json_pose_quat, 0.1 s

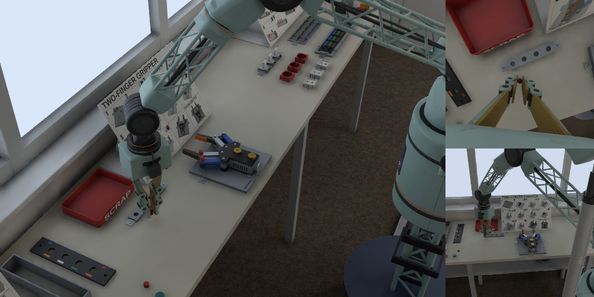R 732 581 860, 1 0 -100, -51 -86 -1, 13. Base. Camera -1 1554 2105, 35 -68 -65, -89 -46 0
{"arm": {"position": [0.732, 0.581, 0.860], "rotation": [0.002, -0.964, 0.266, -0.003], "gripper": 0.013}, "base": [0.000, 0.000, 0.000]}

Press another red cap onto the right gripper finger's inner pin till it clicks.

{"arm": {"position": [0.730, 0.535, 0.869], "rotation": [-0.001, -0.961, 0.277, 0.000], "gripper": 0.000}}
